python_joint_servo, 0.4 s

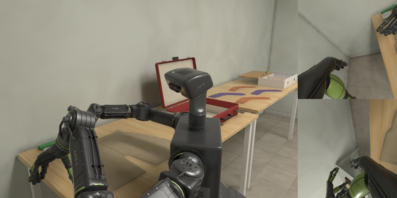R joints 90 29 -77 85 -39 46 -72, 496 93 249, -23 91 33, 24 39 -89, 96, tips 15 -12 123, 21 106 124, 4 106 125, -13 107 122, -28 104 102. L joints 104 71 -63 118 86 -98 45, 411 309 208, 0 0 -100, -100 0 0, 96, tips 15 12 123, 21 -106 124, 4 -106 125, -13 -107 122, -28 -104 102. Torso joints 226. Base. Camera -20 857 628, 24 -93 -26, -97 -25 -2
right.servo_j([1.569, 0.504, -1.345, 1.492, -0.673, 0.798, -1.260])
right.gripper.move(0.096)
right.move_thumb(0.015, -0.012, 0.123)
right.move_index(0.021, 0.106, 0.124)
right.move_middle(0.004, 0.106, 0.125)
right.move_ring(-0.013, 0.107, 0.122)
right.move_little(-0.028, 0.104, 0.102)
left.servo_j([1.817, 1.244, -1.107, 2.062, 1.501, -1.703, 0.785])
left.gripper.move(0.096)
left.move_thumb(0.015, 0.012, 0.123)
left.move_index(0.021, -0.106, 0.124)
left.move_middle(0.004, -0.106, 0.125)
left.move_ring(-0.013, -0.107, 0.122)
left.move_little(-0.028, -0.104, 0.102)
torso.move(0.226)
base.move(0.000, 0.000, 0.000)

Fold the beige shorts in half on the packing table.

right.servo_j([1.474, 0.540, -1.346, 1.377, -0.191, 0.433, -1.006])
left.servo_j([1.821, 1.242, -1.105, 2.058, 1.502, -1.707, 0.783])
torso.move(0.224)
